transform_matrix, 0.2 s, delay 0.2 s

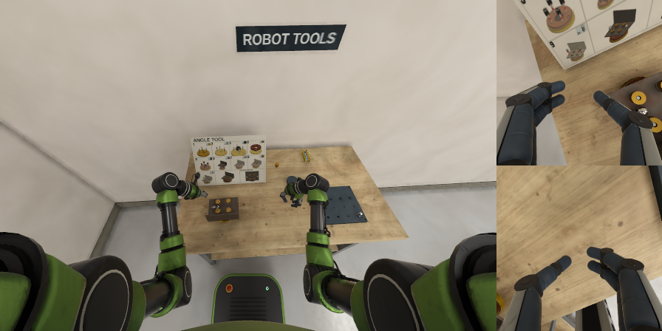R 502 -219 78, 0 0 -100, -40 -92 0, 23, tips 0 -20 146, 12 20 147, -12 20 147. L 541 260 137, 53 2 -85, -37 -89 -26, 42, tips 0 30 145, 12 -29 146, -12 -29 146. Base. Head 0 52. Camera 109 0 887, 62 0 -79, 0 -100 0
right matrix: 0.919 -0.395 -0.001 0.502 -0.395 -0.919 -0.001 -0.219 -0.001 0.001 -1.000 0.078; gripper: 0.023; thumb: 0.000 -0.020 0.146; index: 0.012 0.020 0.147; middle: -0.012 0.020 0.147
left matrix: 0.759 -0.373 0.534 0.541 -0.455 -0.890 0.024 0.260 0.466 -0.261 -0.845 0.137; gripper: 0.042; thumb: 0.000 0.030 0.145; index: 0.012 -0.029 0.146; middle: -0.012 -0.029 0.146
base: 0.000 0.000 0.000
head: 0.001 0.901

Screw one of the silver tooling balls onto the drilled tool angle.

right matrix: 0.919 -0.395 -0.001 0.502 -0.395 -0.919 -0.001 -0.218 -0.001 0.001 -1.000 0.078; index: 0.012 0.020 0.146
left matrix: 0.779 -0.357 0.516 0.539 -0.430 -0.902 0.026 0.259 0.456 -0.242 -0.856 0.136; thumb: 0.000 0.031 0.145; index: 0.012 -0.029 0.147; middle: -0.012 -0.029 0.147
head: -0.001 0.901
